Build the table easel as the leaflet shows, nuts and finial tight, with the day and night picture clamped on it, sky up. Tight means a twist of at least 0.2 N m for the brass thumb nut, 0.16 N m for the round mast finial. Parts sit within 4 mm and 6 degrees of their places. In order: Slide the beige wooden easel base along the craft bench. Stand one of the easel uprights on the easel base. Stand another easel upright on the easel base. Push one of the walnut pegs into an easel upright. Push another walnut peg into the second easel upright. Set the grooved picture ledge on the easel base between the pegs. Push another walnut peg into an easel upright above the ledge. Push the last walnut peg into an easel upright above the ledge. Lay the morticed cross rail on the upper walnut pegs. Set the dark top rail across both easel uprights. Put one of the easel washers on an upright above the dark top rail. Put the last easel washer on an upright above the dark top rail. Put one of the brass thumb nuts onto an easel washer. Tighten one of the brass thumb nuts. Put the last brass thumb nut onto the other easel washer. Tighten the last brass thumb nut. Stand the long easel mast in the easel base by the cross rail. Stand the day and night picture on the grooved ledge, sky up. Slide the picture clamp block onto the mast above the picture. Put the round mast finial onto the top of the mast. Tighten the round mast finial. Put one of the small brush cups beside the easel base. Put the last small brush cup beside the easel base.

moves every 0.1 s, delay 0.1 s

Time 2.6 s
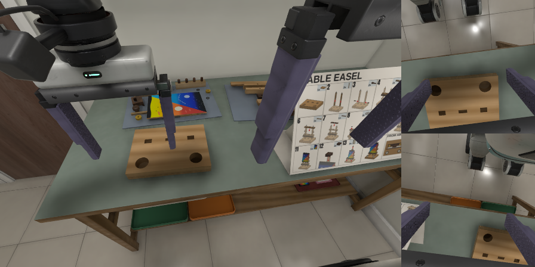C546 R534546283500600500402500483128e599513297 L469568300500600500402500483128e400521277 E490546

hold
L505500510503499497500e498497498
L512499524509497492500e496497496
L518498539514494488500
L524496551518492484500
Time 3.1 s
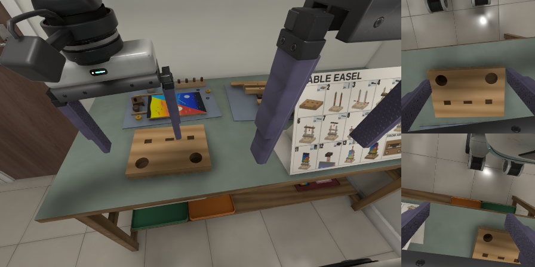C546 R534546283500600500402500483128e599513297 L472568307508599509403509480128e399520276 E490546

L527493558521492481500
L528490559523493480500
L528486558524494480500
L528481557524495480500e494518500
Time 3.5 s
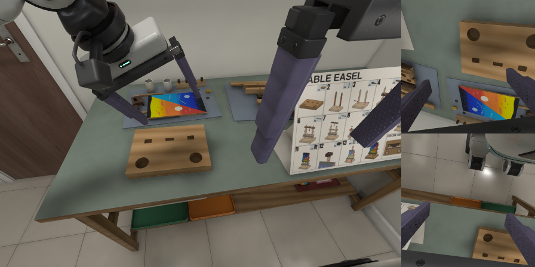C546 R534546283500600500402500483128e599513297 L484565332531586540412542477128e397526277 E490546

L528474554525497479500
L528467550526499479500
L529461543527501479500
L531457536529504480500
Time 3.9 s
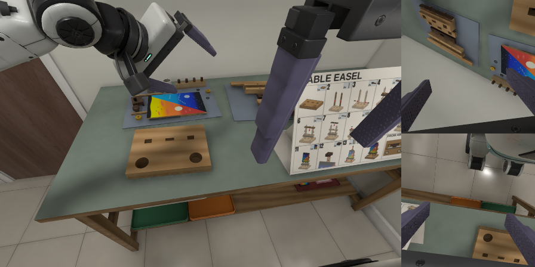C546 R534546283500600500402500483128e599513297 L496552355551553568430572496128e396535278 E490546

L534455525530508481500
L537453513531512483500
L540458498532516488500
L542467484532520493500
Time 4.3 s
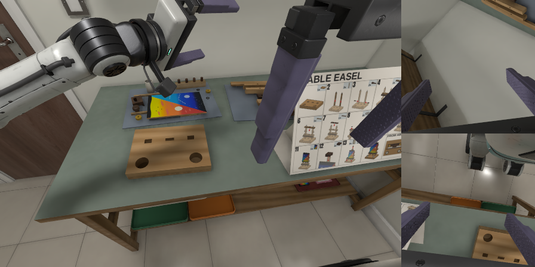C546 R534546283500600500402500483128e599513297 L511533364569506572453579539128e400549281 E490546

L542481471530523498500
L540497461528524504500
L534514457524524511500e505469506
L525530457520524517500e503460504
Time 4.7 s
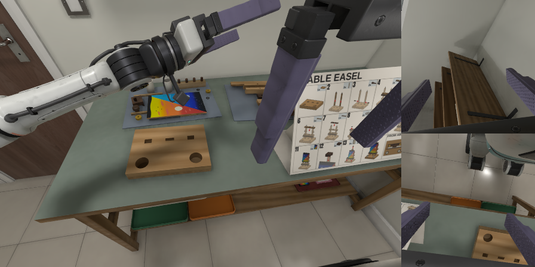C546 R534546283500600500402500483128e599513297 L529528350590482540474552582128e405551283 E490546

L514543460516522522500e504455502
L505551464513519526500
L495555470510517528500
L486557477508514530500
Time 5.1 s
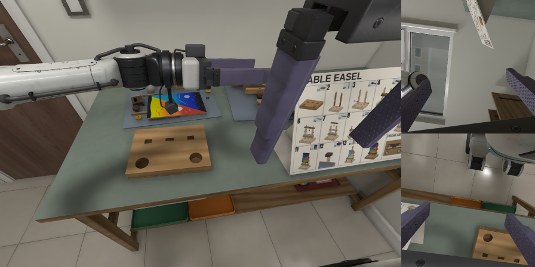C546 R534546283500600500402500483128e599513297 L534547334599509508490524596128e407534284 E490546

L477557484506511532500
L470555489504509533500
L463551493503507533500
L457547497503505534500
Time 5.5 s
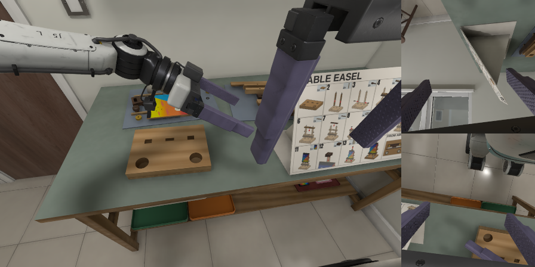C546 R534546283500600500402500483128e599513297 L523572327584553495497513599128e413514282 E490546

L451541501503503534500e529466490
L446535504503501534500e525475492
L443530506502499534500e521484494
L441525508502497534500e520490498
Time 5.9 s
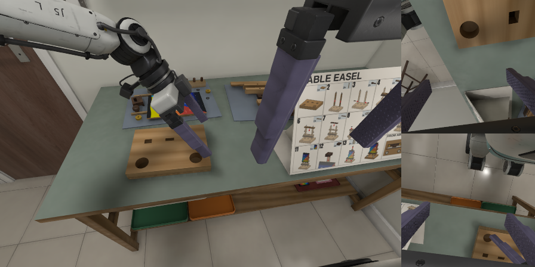C546 R534546283500600500402500483128e599513297 L500589328548588496495507600128e424500278 E490546

L444524508502497531500e517498502
L450527508502497528500e514506507
L465530505501498520500e509514511
L485528502501499510500e502517511
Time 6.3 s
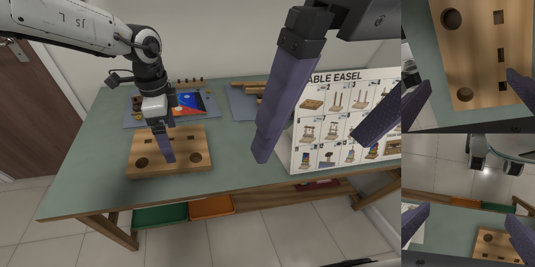C546 R534546283500600500402500483128e599513297 L476600331505600500488501599128e430499278 E490546

L497520500e499514508
L501508499
hold
hold
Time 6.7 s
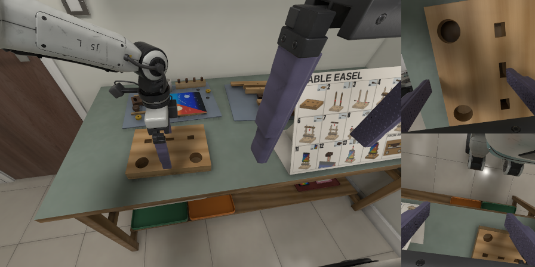C546 R534545283500600500402500483128e599513297 L474607332500600500488500599128e430504282 E490546

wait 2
L500501500
L500503500
L500505500e497507504
L501506499e495509505
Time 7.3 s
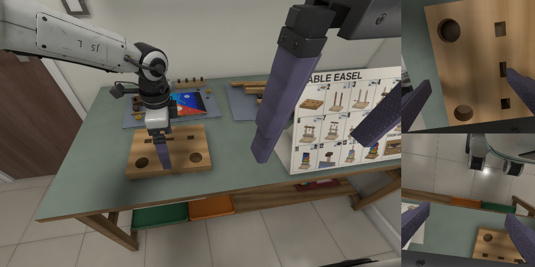C546 R534545283500600500402500483128e599513297 L474607332500600500488500599128e430504282 E490546

L500506500500501500500e496508504
L500505499
L500505500
L500505500
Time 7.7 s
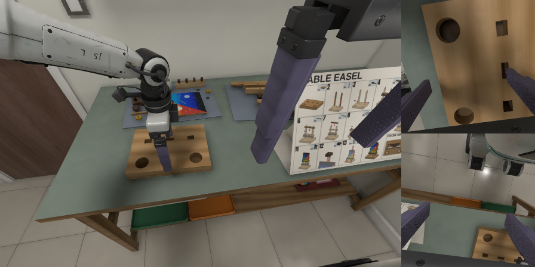C546 R534546283500600500402500483128e599513297 L474610331500600500489500599128e429507283 E490546

L500505500
L500505500
L500506500
L500505500
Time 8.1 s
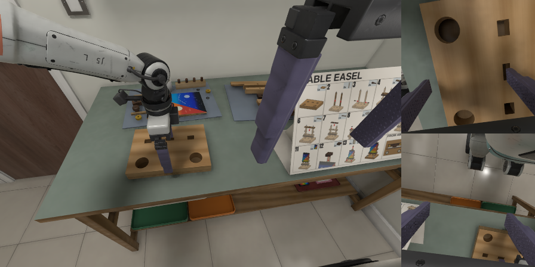C546 R534546283500600500402500483128e599513297 L474612331500600500489500599128e429508284 E490546

L500505500
L500505500
L500505500
L500505500
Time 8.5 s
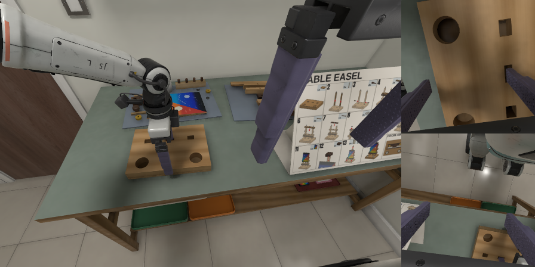C546 R534546283500600500402500483128e599513297 L474614331500600500489500599128e429509284 E490546

L500506500499500500500
L500500500499500500500
hold
hold
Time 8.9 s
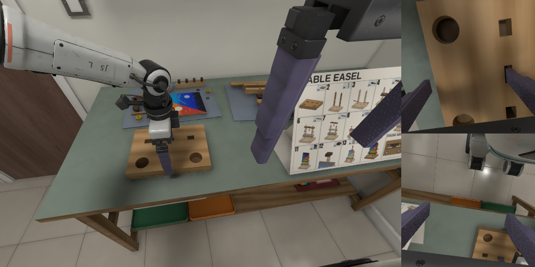C546 R534546283500600500402500483128e599513297 L474615332500600501489499599128e430509284 E490546

hold
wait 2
L501501499
L501503499499500500500
L500505499
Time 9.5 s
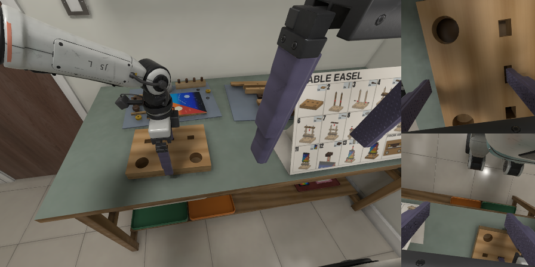C546 R534546283500600500402500483128e599513297 L474615332500600501488499599128e430509284 E490546

L500508499
L500510499
L500500500499500500500
hold
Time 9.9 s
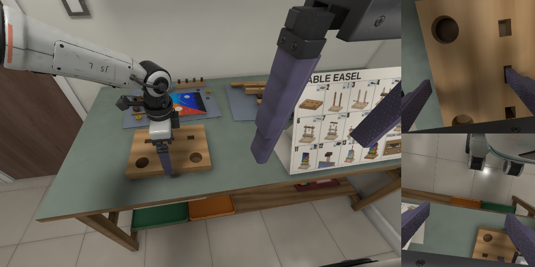C546 R534546283500600500402500483128e599513297 L474615332500600503488497599128e430509285 E490546

L500500500
hold
hold
hold
L500492498498500500500
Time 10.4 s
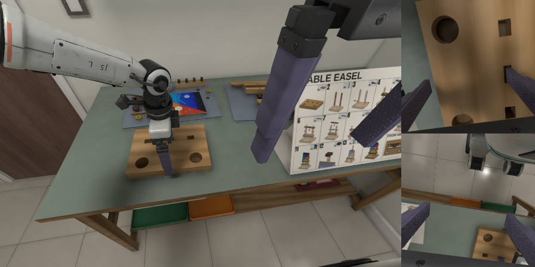C546 R534546283500600500402500483128e599513297 L474615332500600501488499599128e430509284 E490546

L500484498
L500481500
L500484501
L500491501
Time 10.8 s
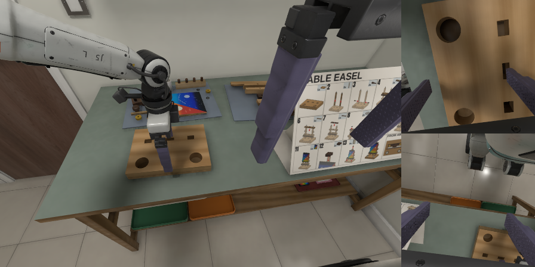C546 R534546283500600500402500483128e599513297 L474609331500600500488500599128e429507283 E490546

hold
hold
hold
L500502499
L500504500
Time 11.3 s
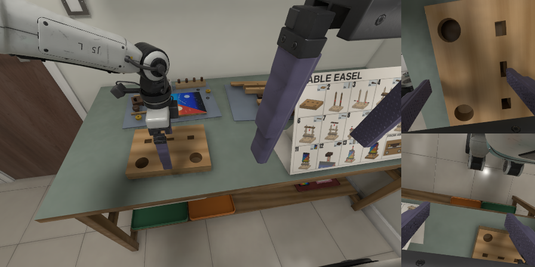C546 R534546283500600500402500483128e599513297 L474607331500600499488501599128e429506283 E490546

L500505500
L500505500501501500500
L500505500
L500505500
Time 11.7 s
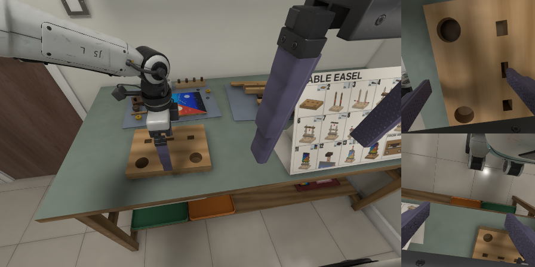C546 R534546283500600500402500483128e599513297 L474609331500600500489500599128e429507283 E490546

L500505500
L499505500
L499505500
L500506500
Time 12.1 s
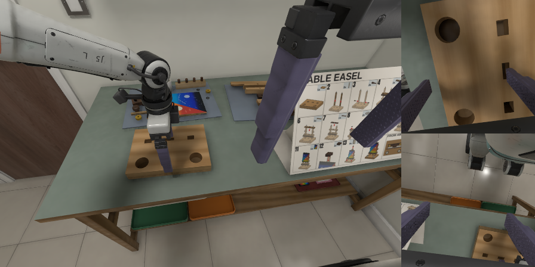C546 R534546283500600500402500483128e599513297 L474611331500600500489500599128e429507283 E490546

L501506500
L500505500
L500504500
L500505499
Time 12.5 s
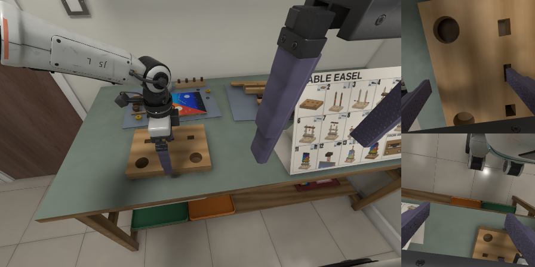C546 R534546283500600500402500483128e599513297 L474614331500600500489500599128e429509284 E490546

L500505500
L500505500
L500505500
L500505500
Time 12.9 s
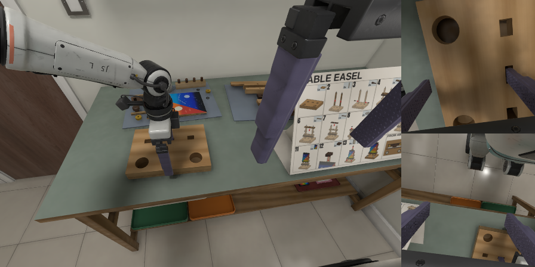C546 R534546283500600500402500483128e599513297 L474616331500600500489500599128e430510285 E490546

L500505500
L500505500
L500505500
L500505500
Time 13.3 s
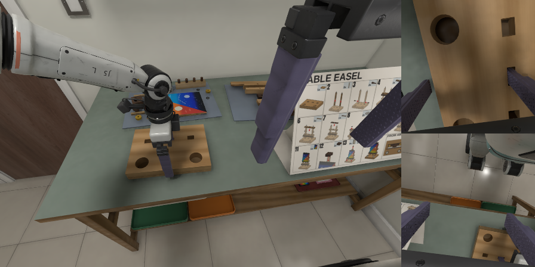C546 R534546283500600500402500483128e599513297 L474618331500600500489500599128e430511285 E490546

hold
L500501500
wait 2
L500500500500500500460
L500500500500500500460
L500500500500500500460
hold
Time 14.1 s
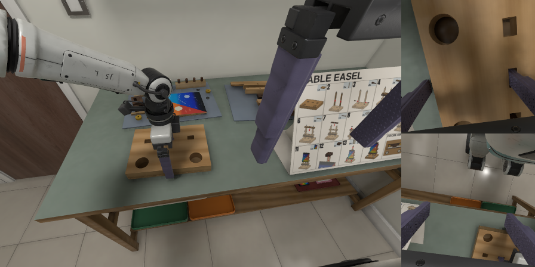C546 R534546283500600500402500483128e599513297 L474619331500600500489500599128e430512286 E490546

hold
L501500498500500500490
L501500498500500500490
L501500498500500500490
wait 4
L501496495
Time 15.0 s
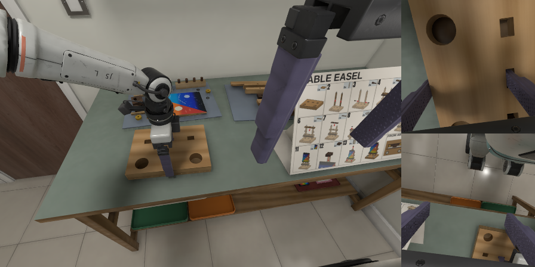C546 R534546283500600500402500483128e599513297 L474619332500600500489500599119e430512285 E490546

L502492490500499500500
L503491484500498500500
L504493482
L504492480502499500500
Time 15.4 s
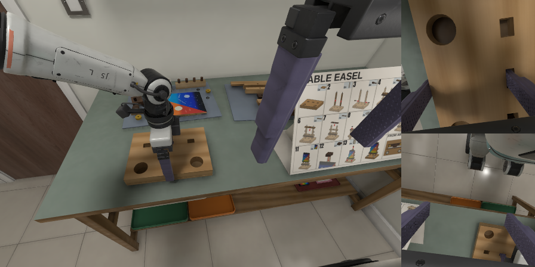C546 R534545283500600500402500483128e599513297 L475618326500600499487501599119e430509284 E490546

L503493481502498500500
L502499488
L500504496
hold
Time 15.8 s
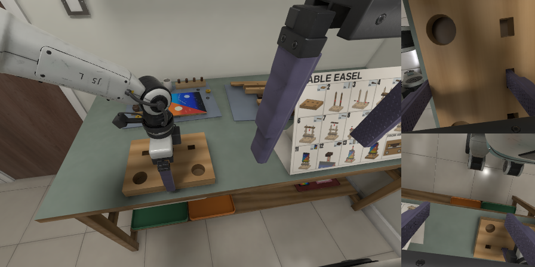C546 R534546283500600500402500483128e599513297 L476619319500600500485500599119e430505282 E490546

L500498501
hold
hold
L501501500500500500515
L501501500500500500503
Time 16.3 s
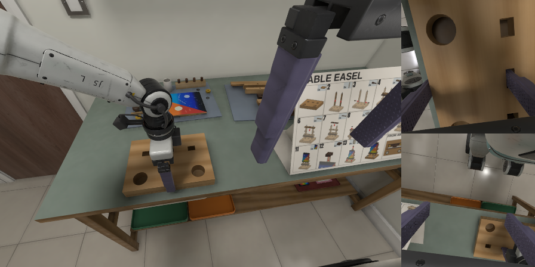C546 R534546283500600500402500483128e599513297 L476619319500600500485500599119e430505282 E490546

hold
hold
hold
hold
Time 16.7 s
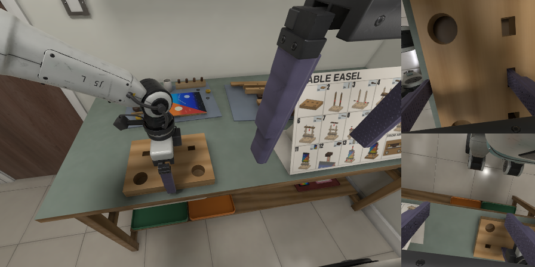C546 R534546283500600500402500483128e599513297 L476619320500600501485499599121e430505282 E490546

L499501500
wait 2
L499489500
L499477500
L500471500
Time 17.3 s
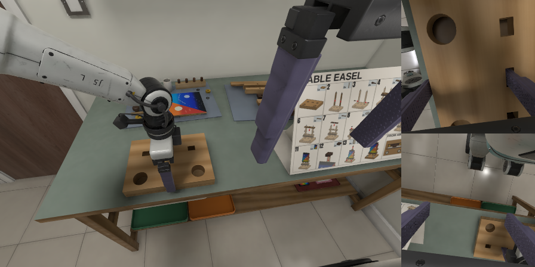C546 R534546283500600500402500483128e599513297 L476617319500600500485500599121e430504282 E490546

L500468500500500500460
L500462499500500500460
L500458499500500500460
L500463499
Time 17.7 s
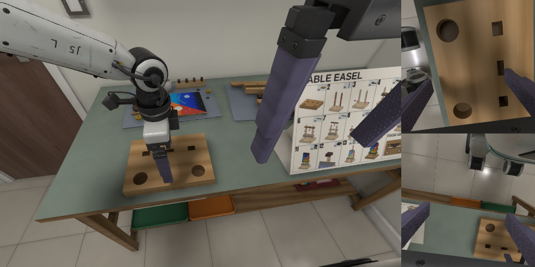C546 R534546283500600500402500483128e599513297 L476603319500600501485499599122e427497277 E490546

L500473500
L500486500499500501460
L500496500499500501460
L501501500500500500460
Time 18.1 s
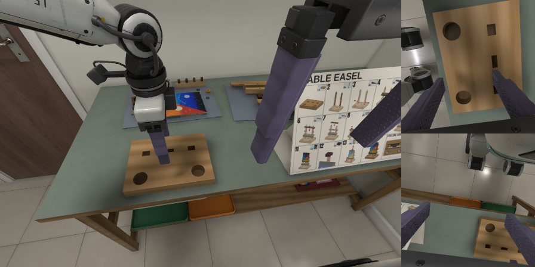C546 R534546283500600500402500483128e599513297 L476591319500600500485500599082e425493273 E490546

L501501500500500500460
L500500500500500500464
hold
hold
